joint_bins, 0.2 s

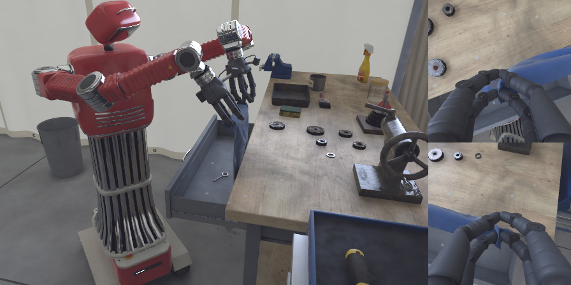R joints 101 -14 -54 43 70 -80 82, 665 204 345, 29 51 -81, 87 -49 0, 0, tips 18 -4 147, 18 6 148, -18 6 148, -18 -10 148. L joints 137 60 -106 109 -85 94 -22, 524 349 340, 31 13 -94, 38 -92 0, 0, tips 18 4 148, 18 -6 149, -18 -8 147, -18 6 147. Torso joints 330. Camera 1447 -352 744, -76 47 -45, 52 85 1

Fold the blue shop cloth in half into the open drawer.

129 137 129 144 130 141 138 0 128 128 128 128 128 128 128 128 128 128 128 128 135 123 132 117 131 135 121 1 128 128 128 128 128 128 128 128 128 128 128 128 129
